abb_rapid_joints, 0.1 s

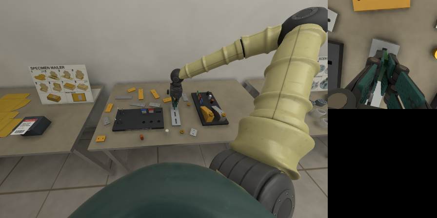R joints 140 55 20 120 -77 -56 -109, 609 -392 71, 0 0 -100, -46 -89 0, 7. Torso joints 655. Base. Head -28 47. Camera 120 -39 653, 60 -32 -73, -47 -88 0
MoveAbsJ [139.9,55.3,19.5,119.6,-77.3,-56.0,-108.7], vmax, fine, tool0;
g_MoveTo 7.2;
Set_torso [654.7];
Set_base [0.0,0.0,0.0];
Set_head [-28.0,47.2];

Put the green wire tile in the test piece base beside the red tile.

MoveAbsJ [140.4,53.1,19.6,119.9,-75.6,-55.2,-98.4], vmax, fine, tool0;
g_MoveTo 0.4;
Set_head [-27.9,47.2];
